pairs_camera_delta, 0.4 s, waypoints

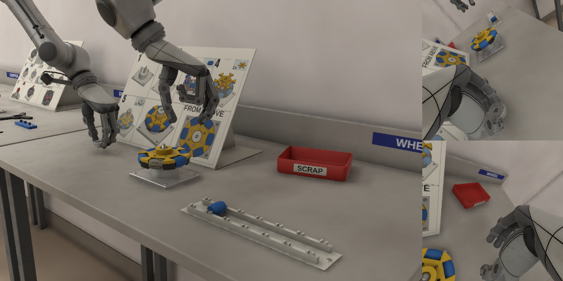R -46 -47 788, 0 96 26, 100 1 -4, 38, tips 14 23 134, 26 78 136, 7 77 135, -10 43 71. L -288 0 1073, 0 96 26, -83 -14 54, 21, tips 16 -32 134, 26 -72 135, 7 -67 134, -11 -46 60. Camera 1114, 0 -96 -26

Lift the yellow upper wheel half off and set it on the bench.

R: position x=-71 y=+6 z=+54 rotation rx=+0.2 ry=+7.9 rz=+2.1 grip=+1 thumb thumb_x=+0 thumb_y=+0 thumb_z=+0 index index_x=+0 index_y=-1 index_z=+0 middle middle_x=-1 middle_y=+1 middle_z=+0 ring ring_x=-1 ring_y=+0 ring_z=+1 | L: position x=+0 y=+6 z=+3 rotation rx=-0.1 ry=+0.0 rz=+0.0 grip=-15 thumb thumb_x=+0 thumb_y=-27 thumb_z=-10 index index_x=-3 index_y=+20 index_z=-7 middle middle_x=-1 middle_y=+8 middle_z=-3 ring ring_x=+0 ring_y=+0 ring_z=+0
